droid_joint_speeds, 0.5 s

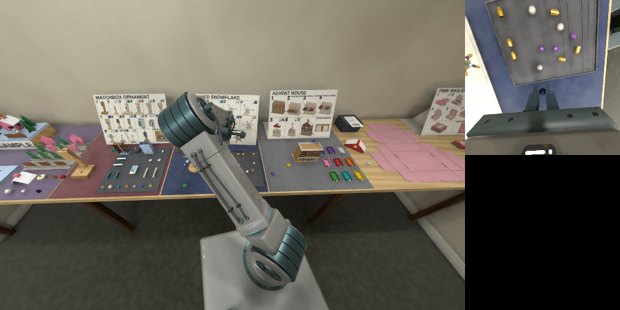R joints -43 44 -50 105 43 52 78, 556 54 94, 0 0 -100, -96 28 0, 12. Torso joints 505. Base. Camera 0 134 713, 65 -14 -75, -21 -98 0

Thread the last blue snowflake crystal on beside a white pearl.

[-0.31, 0.03, -0.01, -0.12, -0.03, 0.07, 0.21, 0.91, -0.001, 0.000, 0.000, 0.000]
